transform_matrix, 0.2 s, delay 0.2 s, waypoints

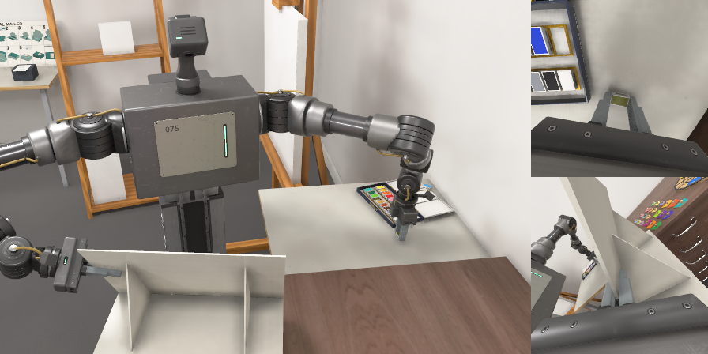R 418 -247 1065, 18 95 -27, 81 -30 -50, 3. L 215 634 816, 0 0 -100, 97 -23 0, 29. Base. Camera 1306 -180 1798, -82 26 -51, 30 95 0
right matrix: 0.553 0.813 0.183 0.418 0.125 -0.298 0.946 -0.247 0.824 -0.500 -0.266 1.065; gripper: 0.003
left matrix: 0.233 0.973 -0.001 0.215 0.973 -0.233 0.002 0.634 0.002 -0.002 -1.000 0.816; gripper: 0.029
base: 0.000 0.000 0.000

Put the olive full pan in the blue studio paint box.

right matrix: 0.554 0.813 0.180 0.418 0.126 -0.296 0.947 -0.247 0.823 -0.502 -0.266 1.066; gripper: 0.000
left matrix: 0.359 0.933 -0.015 0.194 0.933 -0.359 -0.008 0.637 -0.013 -0.011 -1.000 0.849; gripper: 0.025
